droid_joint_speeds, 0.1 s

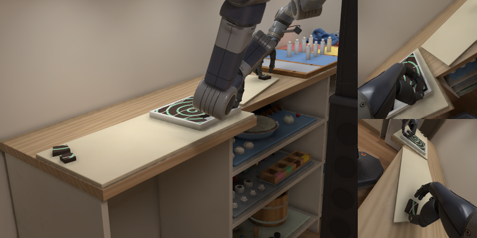R joints 47 69 -9 2 41 -93 -127, 485 -504 44, 1 1 -100, 24 97 2, 48, tips 15 16 125, 23 78 126, 6 78 125, -10 40 66, -21 39 59. L joints -2 19 -74 98 -20 -94 75, 341 -72 50, 2 0 -100, -100 -2 -2, 22, tips 14 -27 124, 23 -64 126, 6 -64 126, -10 -43 56, -22 -42 51. Torso joints 696. Base. Camera -543 1140 532, 64 -69 -34, -74 -67 -4

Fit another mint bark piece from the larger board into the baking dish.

[0.00, 0.00, 0.00, 0.00, 0.00, 0.00, 0.00, 0.50, 0.000, 0.000, 0.000, 0.000, 0.000, 0.000, 0.000, 0.000, 0.000, 0.000, 0.000, 0.000, 0.000, 0.000, 0.000, 0.00, 0.00, 0.00, 0.00, 0.00, 0.00, 0.00, 0.80, -0.005, 0.041, 0.005, 0.000, -0.020, 0.005, 0.000, -0.025, 0.005, 0.000, 0.000, 0.000, 0.000, 0.000, 0.000, 0.000, 0.000, 0.000, 0.00]
